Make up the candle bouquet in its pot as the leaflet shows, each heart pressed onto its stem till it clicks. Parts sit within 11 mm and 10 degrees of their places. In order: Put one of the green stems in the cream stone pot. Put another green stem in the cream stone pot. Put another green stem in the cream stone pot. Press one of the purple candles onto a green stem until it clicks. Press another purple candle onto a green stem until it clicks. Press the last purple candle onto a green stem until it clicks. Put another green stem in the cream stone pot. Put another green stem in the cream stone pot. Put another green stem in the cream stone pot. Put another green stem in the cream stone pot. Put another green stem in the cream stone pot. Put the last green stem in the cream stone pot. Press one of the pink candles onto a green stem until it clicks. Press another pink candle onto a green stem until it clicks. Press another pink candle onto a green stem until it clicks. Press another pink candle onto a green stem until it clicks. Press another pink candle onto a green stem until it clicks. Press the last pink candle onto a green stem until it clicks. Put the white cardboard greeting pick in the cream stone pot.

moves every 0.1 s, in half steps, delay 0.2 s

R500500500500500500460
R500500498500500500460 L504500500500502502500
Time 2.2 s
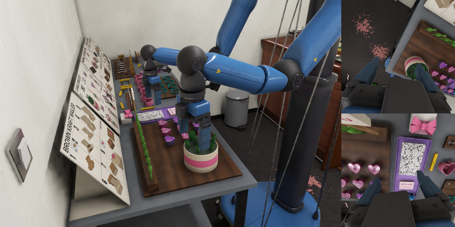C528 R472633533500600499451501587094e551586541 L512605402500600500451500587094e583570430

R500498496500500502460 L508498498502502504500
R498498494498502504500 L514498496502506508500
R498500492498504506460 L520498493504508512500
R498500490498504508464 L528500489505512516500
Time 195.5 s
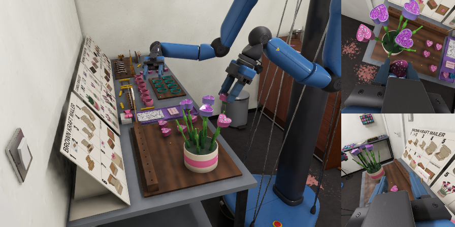C528 R475599522493529405400500508057e559583571 L545600456449585486468496595042e644591468

L495512484
L496514494
hold
hold
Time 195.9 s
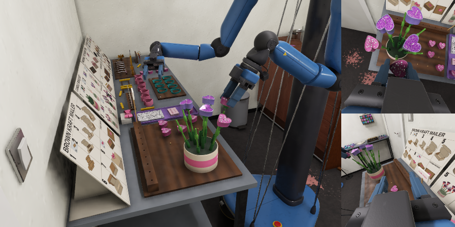C528 R475599522493529405400500508057e559583571 L544602451446583486475500597042e646591468

L500500500
hold
L500500500
L498504500
L498506500
L498508498
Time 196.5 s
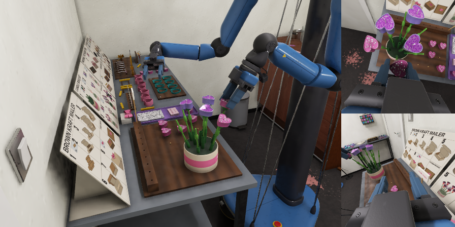C528 R475599522493529405400500508057e559583571 L544603451446583486475500597042e646591468

L498508498
L498506500
L498506500
L498508498
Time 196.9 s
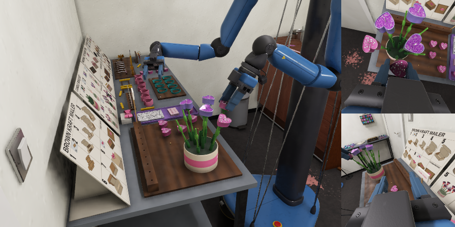C528 R474599522493529405400501508057e559583571 L543605451446583486475500597042e646591468

L498508498
L498506500
L496506500
L496506498
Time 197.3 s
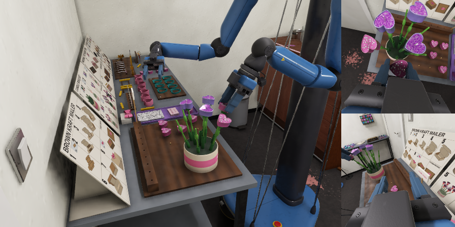C528 R475599522493529405400501508057e559583571 L542606450446583486475500597042e646590468

L496508498
L496512498
L496514498
hold
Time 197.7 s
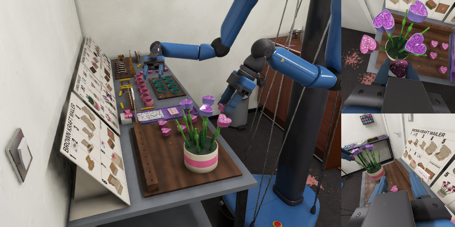C528 R475598522493529404400500508057e559583571 L542607450446583486475500597042e646590468

L494514496
hold
hold
L496510498
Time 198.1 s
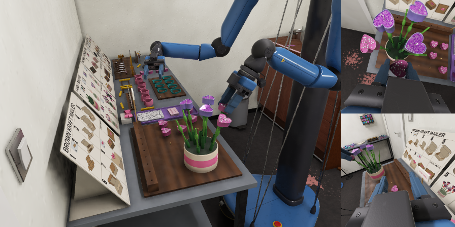C528 R475598522493529404400500508057e559583571 L542607450445583486475500597042e646590468

L496506498
L498504498
L498500498
L500498498
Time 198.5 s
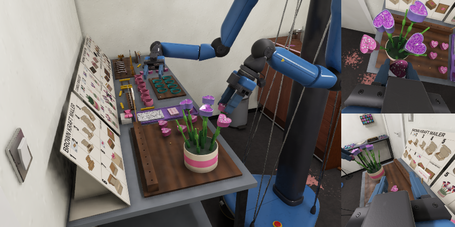C528 R475599522493529405400500508057e559583571 L542607450446583486475500597042e646591468

L502496500
L502494500
hold
L500498500
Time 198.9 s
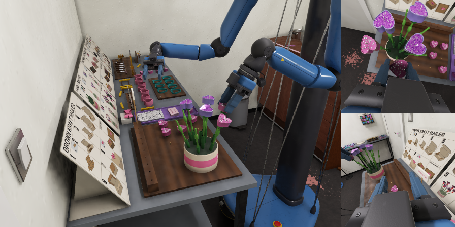C528 R474599522493529405400501508057e559583571 L542606450446583486475500597042e646591468

hold
L500500500498500500500
L498502500
L498504498
L498504498
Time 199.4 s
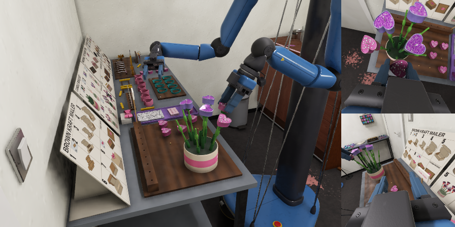C528 R475599522493529405400500508057e559583571 L542606450446583486475500597042e646591468

L498504500
L500504500
hold
hold
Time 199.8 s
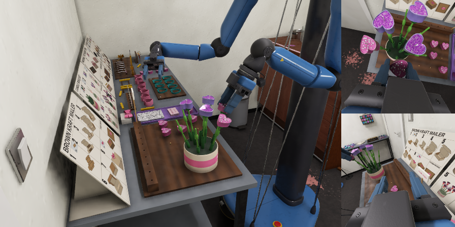C528 R475599522493529404400500508057e559583571 L542607451446583486475500597042e646591468

hold
L498504498500500500515
hold
hold
hold
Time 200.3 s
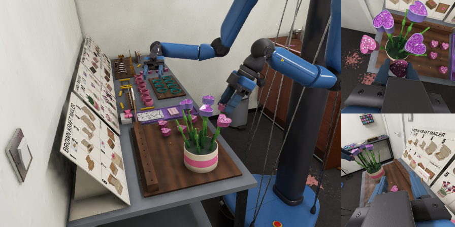C528 R475599522493529404400500508057e559583571 L542607450446583486475500597042e646591468

hold
hold
L504496502
L506492502
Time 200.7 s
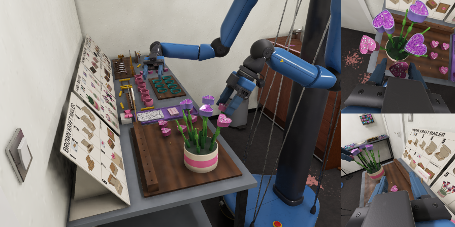C528 R474599522493529405400501508057e559583571 L542607450446583486475500597057e646591468

L508488502
L512482504
L514478504
L514476504
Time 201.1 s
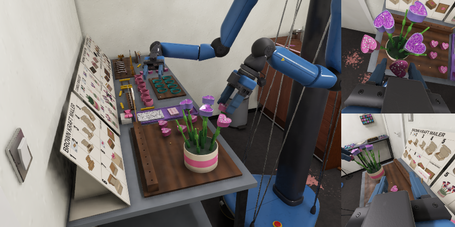C528 R475599522493529405400500508057e559583571 L543605451446583486475500597057e647590468

L514478502
L510484502
L506492502
L502496500
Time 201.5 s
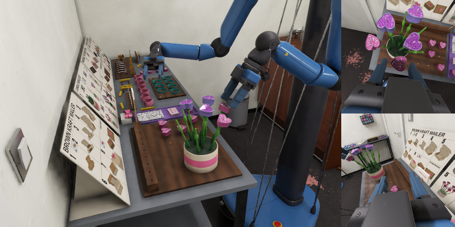C528 R475599522493529405400500508057e559583571 L546600451446583486475500597057e648590468

hold
hold
hold
R500500500502500498500 L500498500502502500500
R502502498504502494500 L502494498506504500500
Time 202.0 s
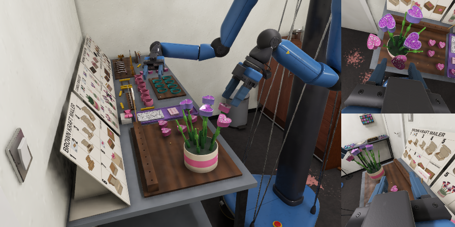C528 R474599522493529405400501508057e559583571 L547600451446583486475500597057e648590468

R502506498506504490500 L502492494510506500500
R502510496508506486500 L504490490514508500500
R502512494509508480500 L506488486518512501500
R504514494513510476500 L509488480520516503500
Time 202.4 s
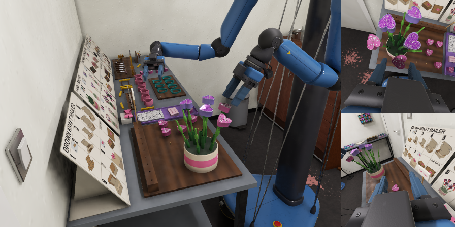C528 R475600522493532406401506510057e559583570 L547598450446584493478495597057e645591469

R504516494515510475500 L517488471518518507500
R504516494515512475500 L523488465518520511500
R504516494515514475500 L529494457515518518500
R504516494513514476500 L534502449509516522500
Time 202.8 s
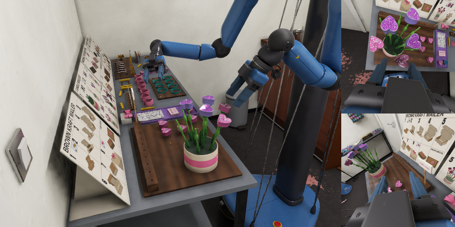C528 R475603520493543410404523519057e560584569 L550596445443581512491480598057e643591471

R504516494513514476500 L538508445503514522500
R504514494515516477500 L538514445499512524500
R504514494515516477500 L538520445495510526500
R506516494515516477500 L538524443491508524500
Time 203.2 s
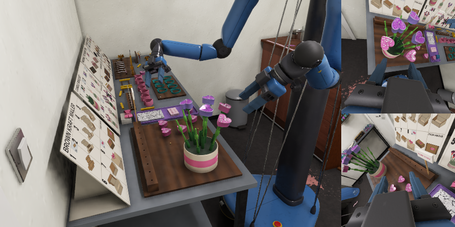C528 R476607519492554416413537532057e561584567 L557596434432570524508474596057e642590476

R504516494515518477500 L534522447491504522500
R504516494513516480500 L521514467494502514500
R502508498508510490500 L508506488
L500502500498500500500
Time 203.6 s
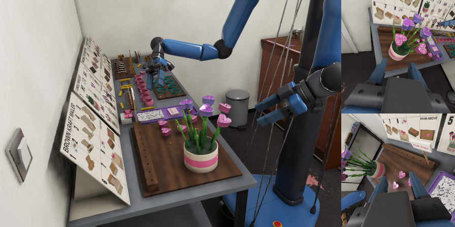C528 R477611517492565424426547548057e561584565 L565601422422557525517481597057e640590478

R502500500 L500500502
hold
R500500500
hold
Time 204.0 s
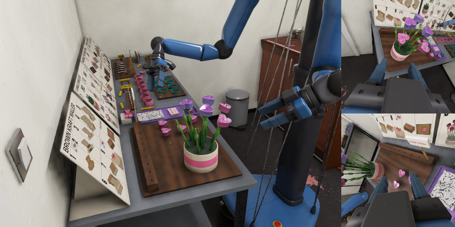C528 R477611517491566426429548551057e562584565 L566601421421557524517482597057e640590478

R500502498504504494500 L498502496
R502510496510514486500 L498504490498502504500
R504514494513520482500 L495508478498506508500
R506516496513520482500 L493514466496508510500
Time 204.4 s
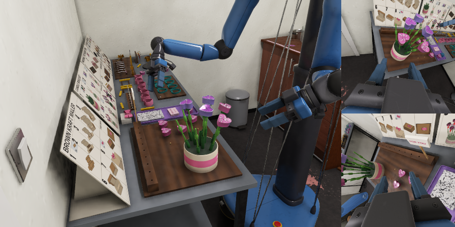C528 R477612517492568427432549554057e561584565 L565602421421557524518483597057e640590478

R506516494513520482500 L492518454494510512500
R504514494515522481500 L492524442495512516500
R502514494515524483500 L496526436495514520500
R502514494513524484500 L504526436493514520500
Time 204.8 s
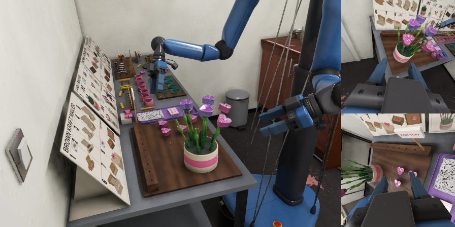C528 R478616516491577436449551569057e562584562 L564605413418550528526488596057e636591468

R504514494513524484500 L510524442493512518500
R504514496516524485500 L512520452494510514500
R504514496514524488500 L511514464496506510500
R504514496514524488500 L507510476496504506500
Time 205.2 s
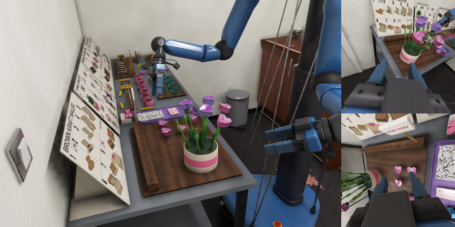C528 R479619515491584447470548582057e562584560 L565611399415539535537496593057e633590455

R504514496514524488500 L504506488498502504500
R502514496514526488500
R504514496514526490500
R504514496514526490500
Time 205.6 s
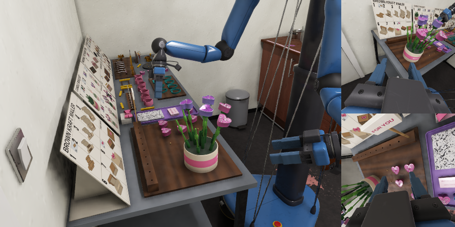C528 R480622514490590459491541591057e561584557 L566613394414535537540500592057e632590451

R504514496514528492500
R504514496516528491500
R506514496516526491500
R504512496514526494500
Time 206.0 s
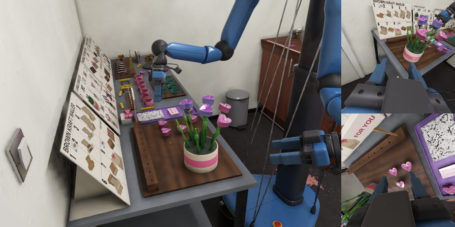C528 R480626513490595471514530594057e561583555 L566613394414535537539500592057e632590451

R504512496514528496500
R504512496514528496500
R504512496514528498500
R504512496514528498500
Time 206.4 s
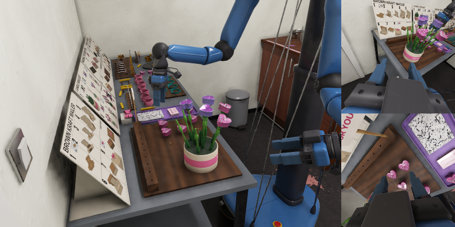C528 R481629512490598484535519592057e560582551 L566613394414535537539500592057e632590451

R504512496514528498500
R504512496514528500500
R504512496514528500500
R504512496512528502500
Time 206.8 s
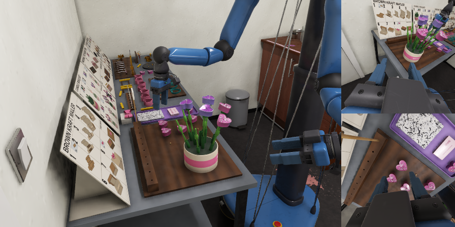C528 R482631511490599497554508583057e559581548 L566613394414535537539500592057e632590451

R504512496512528502500
R504512496514528502500
R504512496514528504500
R504510496514528506500
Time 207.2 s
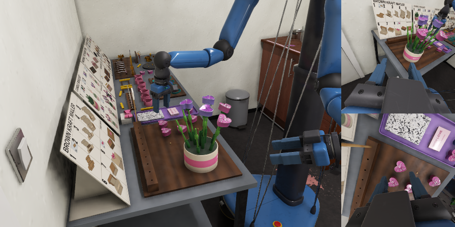C528 R483634510490599510572501570057e557579544 L566613394414535537539500592057e632590451

R504510496514528506500
R506510496514528506500
R504510496514528508500
R504512496514526510500
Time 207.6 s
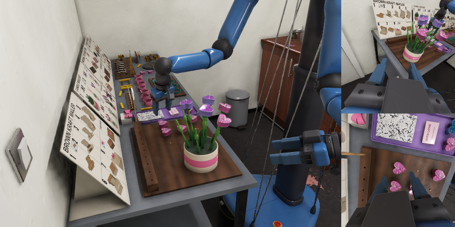C528 R484637509490597523585497552057e555576539 L566613394414535537539500592057e632590451

R504510494512526510500
R506510496512526510500
R502516502510522508500
R500528508508514506500
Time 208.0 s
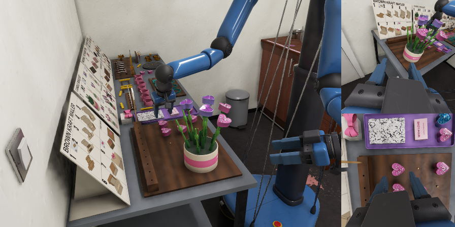C528 R485639508489593535594498533057e553573534 L566613394414535537539500592057e632590451

R498530510504506504500
R498524510
R498512508
R500504504
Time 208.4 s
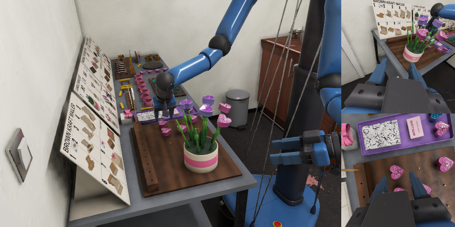C528 R485645509490591541597500524057e551571532 L566613394414535537539500592057e632590451

hold
hold
hold
R498506502
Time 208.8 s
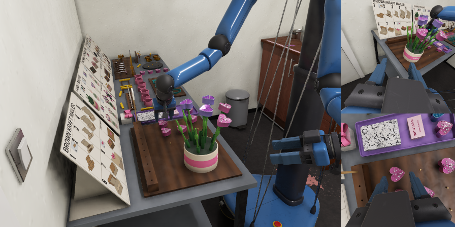C528 R485646510489591541597501524057e551571533 L566613394414535537539500592057e632590451

R496512504
R494520508
R494526510
R494528512
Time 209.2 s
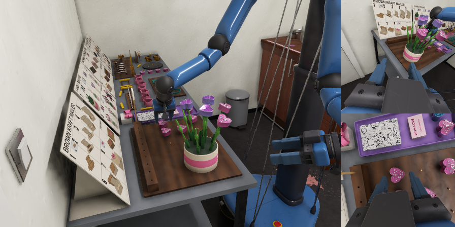C528 R484649511489591541597500524057e550570532 L566613394414535537539500592057e632590451

R496526512
R498520508
R498514506
hold
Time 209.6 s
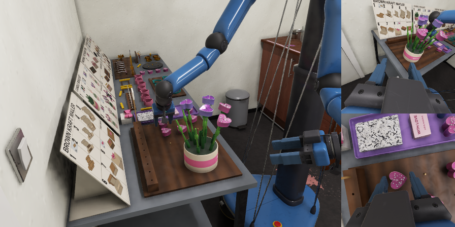C528 R483655513489591541597500524057e547568532 L566613394414535537539500592057e632590451

hold
R502500500500500500460
R502500500500500500460
R500500500500500500460
hold
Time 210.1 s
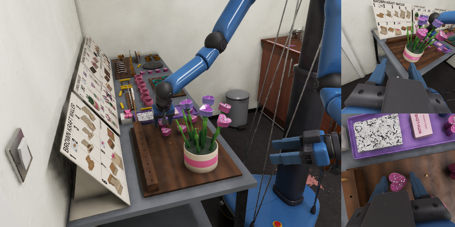C528 R483656514489591541597500524057e547568532 L566613394414535537539500592057e632590451

R500500500500500500460
R500498500500500500490
R500498500500500500490
R500500500500500500490
hold
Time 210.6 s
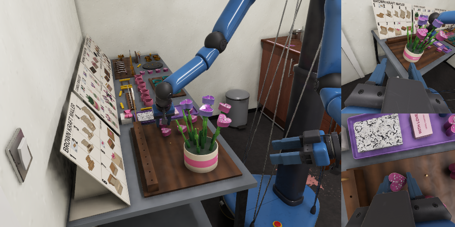C528 R483656514489591541597500524042e547568532 L566613394414535537539500592057e632590451

hold
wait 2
R500492500
R500482500
R500468500
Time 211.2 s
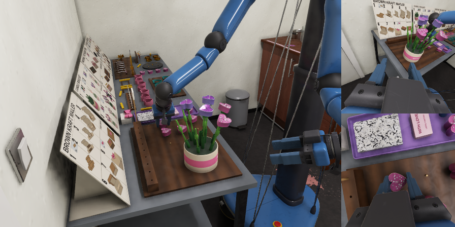C528 R483655513490591541597500524042e547568532 L566613394414535537539500592057e632590451

R498458496500498498500
R498454486498490494500
R495452476498482490500
R493454470498476486500
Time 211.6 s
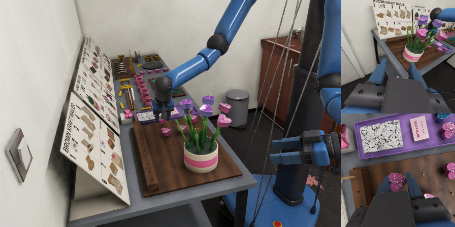C528 R482647512490591540596499528042e550571534 L566613394414535537539500592057e632590451

R493458466495474484500
R493462464495474484500
R495464464494472486500
R495464464494472488500
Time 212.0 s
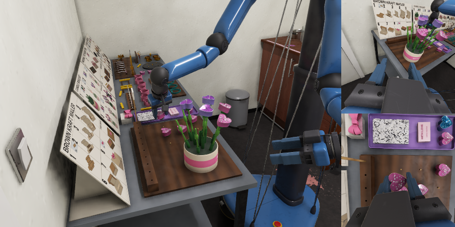C528 R481637505493593535588490546042e548568531 L566613394414535537539500592057e632590451

R497464464496472488500
R497462462496472488500
R499464460494472488500
R499466460494472488500
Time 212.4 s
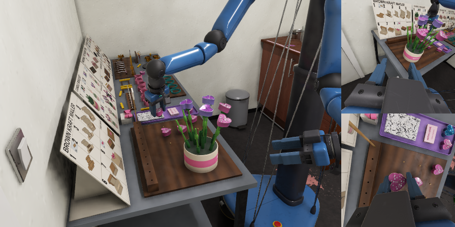C528 R480629496494595530575484565042e545564528 L566613394414535537539500592057e632590451

R499468462494472488500
R499466460494472490500
R501468460494472490500
R503470458494470490500
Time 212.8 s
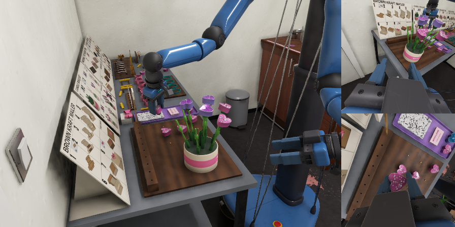C528 R479622487497597524557482580042e543560524 L566613394414535537539500592057e632590451

R503470458494470492500
R503472460494472492500
R503472460494472492500
R505472458494470494500
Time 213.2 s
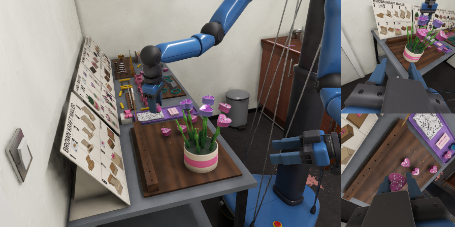C528 R480616478498598519536483592042e541554519 L566613394414535537539500592057e632590451

R507474458492470494500
R509476458492470494500
R511476460494470494500
R511476458494470496500
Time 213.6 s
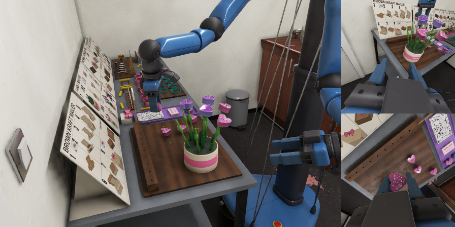C528 R481610469499599513513487598042e540549515 L566613394414535537539500592057e632590451

R513478458494470496500
R513478460494470496500
R513480460494470496500
R515484459494470496500
